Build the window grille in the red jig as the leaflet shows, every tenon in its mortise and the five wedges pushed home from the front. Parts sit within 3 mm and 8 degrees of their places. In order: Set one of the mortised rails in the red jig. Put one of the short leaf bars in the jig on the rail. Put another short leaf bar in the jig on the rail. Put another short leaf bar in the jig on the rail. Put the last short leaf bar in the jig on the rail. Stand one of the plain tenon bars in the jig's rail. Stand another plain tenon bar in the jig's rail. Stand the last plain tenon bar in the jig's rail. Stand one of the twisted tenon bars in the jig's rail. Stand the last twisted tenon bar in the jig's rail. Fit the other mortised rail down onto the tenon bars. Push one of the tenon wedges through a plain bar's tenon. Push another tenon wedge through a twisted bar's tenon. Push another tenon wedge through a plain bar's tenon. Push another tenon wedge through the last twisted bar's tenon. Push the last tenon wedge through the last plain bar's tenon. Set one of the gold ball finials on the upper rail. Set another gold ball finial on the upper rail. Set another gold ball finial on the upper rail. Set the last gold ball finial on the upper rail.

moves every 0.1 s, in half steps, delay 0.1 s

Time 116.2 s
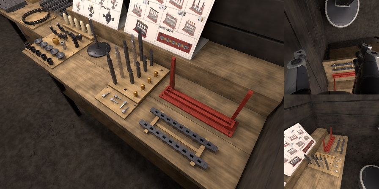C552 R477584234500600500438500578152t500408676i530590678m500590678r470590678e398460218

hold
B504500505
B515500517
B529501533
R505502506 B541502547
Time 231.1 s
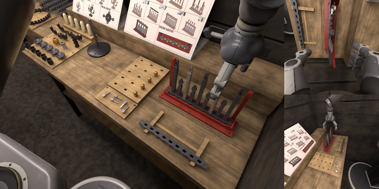C552 R561604347504600505562493578123t500424676i530571678m500570678r470570678e474501310

R439474451t500507500i500489500m500488500r500488500
R424498440t500508500i500489500m500488500r500488500
R418508439498502501500t500508499i500488500m500488500r500488500
R421522443t500509499i500488500m500488500r500488500
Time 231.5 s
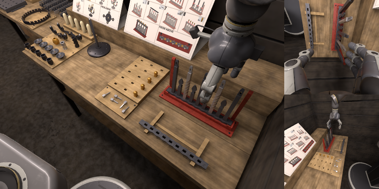C552 R548599336504600506562493578102t500431676i530558678m500556678r470557678e463490302

R423540446t500510500i500488500m500488500r500488500
R431556452t500510500i500488500m500488500r500488500
R438570462497500502500t500511500i500488500m500488500r500488500
R445582471t500511500i500488500m500488500r500488500
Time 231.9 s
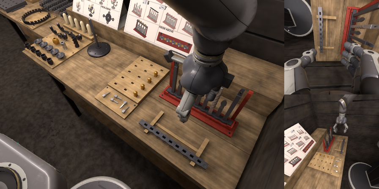C552 R532609324504600505562493578077t500442676i530544678m500542678r470543678e454483295

R451590479t500511500i500490500m500495500r500495500
R458592482t500512500i500495500m500495500r500495500
R465590484t500512500i500496500m500497500r500497500
R476586488500502500500t500512500
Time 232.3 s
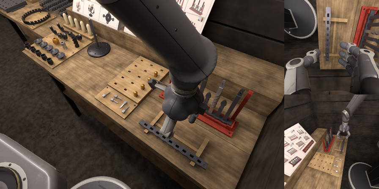C552 R521629320503600504562495578057t500454676i530533678m500534678r470534678e457485297

R485582494t500501500r500499500
R492570496t500506499i500495499m500495499r500495499
R498552497t500504500i500500499m500499500r500499500e531528517
R500532497t500507499i500498500m500498500r500498500
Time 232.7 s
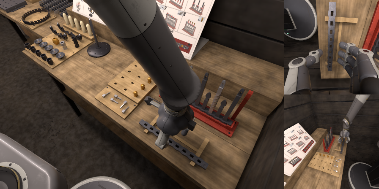C552 R518646318503600504563496577046t500461676i530530678m500530678r470531678e467492302

R500518500t500513497i500495499m500495499r500495499
R502510499t500502500i500500501m500501500r500499500
Ri500502500m500503500r500502500
hold
